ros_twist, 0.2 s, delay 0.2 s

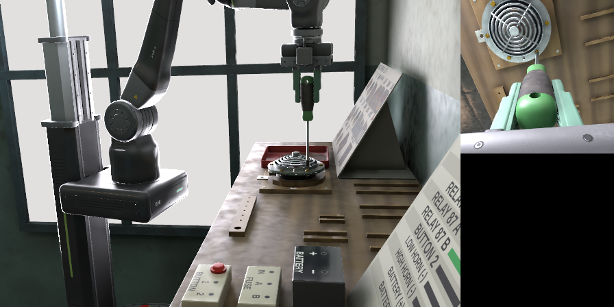R 606 -99 225, 0 0 -100, 100 8 0, 31. Base. Camera 893 -1253 378, -38 90 -23, 92 38 -4

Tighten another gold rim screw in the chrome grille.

twist: {linear: {x: 0.001, y: 0.002, z: -0.012}, angular: {x: 0.00, y: 0.00, z: 0.00}}
gripper: {position: 0.021}
cmd_vel: {linear: {x: 0.000, y: 0.000}, angular: {z: 0.00}}
